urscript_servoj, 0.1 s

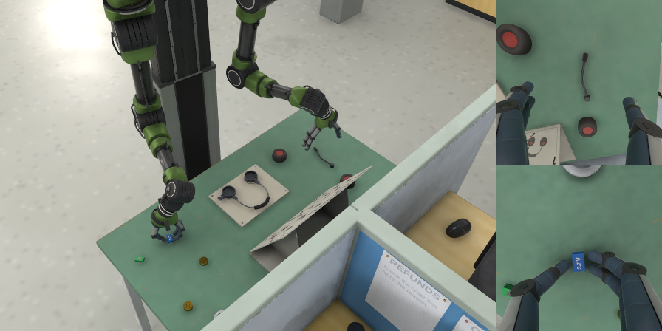R joints 9 -10 100 -38 -91 -88, 377 -332 867, 1 3 -100, 19 98 3, 27, tips 0 -23 145, 12 22 147, -12 22 147. L joints 15 -17 121 -36 -86 -118, 353 362 963, 0 0 -100, 17 99 0, 126, tips 0 75 145, 12 -74 147, -12 -74 147. Torso joints 767. Base. Camera 1346 -614 2307, -57 36 -74, 53 85 0
servoj([0.1568, -0.1819, 1.7439, -0.6659, -1.5835, -1.5342]) # right
rq_move(200) # right
set_thumb([0.000, -0.023, 0.145]) # right
set_index([0.012, 0.022, 0.147]) # right
set_middle([-0.012, 0.022, 0.147]) # right
servoj([0.2681, -0.2898, 2.1089, -0.6237, -1.4955, -2.0648]) # left
rq_move(0) # left
set_thumb([0.000, 0.075, 0.145]) # left
set_index([0.012, -0.074, 0.147]) # left
set_middle([-0.012, -0.074, 0.147]) # left
set_torso([0.767])
set_base([0.000, 0.000, 0.0000])

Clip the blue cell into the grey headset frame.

servoj([0.1598, -0.1775, 1.7327, -0.6590, -1.5805, -1.5316]) # right
rq_move(216) # right
set_thumb([0.000, -0.018, 0.145]) # right
set_index([0.012, 0.017, 0.147]) # right
set_middle([-0.012, 0.017, 0.147]) # right
servoj([0.2671, -0.2891, 2.1084, -0.6242, -1.4966, -2.0645]) # left
set_base([0.000, 0.000, 0.0001])
